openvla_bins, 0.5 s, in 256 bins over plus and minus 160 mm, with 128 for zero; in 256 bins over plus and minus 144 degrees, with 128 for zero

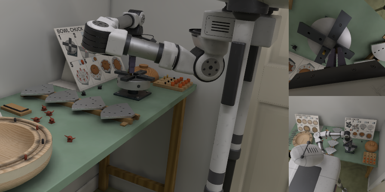R -57 -115 1401, -9 94 32, 31 33 -89, 7. Base. Camera 468, 8 -94 -32

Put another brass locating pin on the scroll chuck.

127 133 130 128 128 128 0 128 128 128
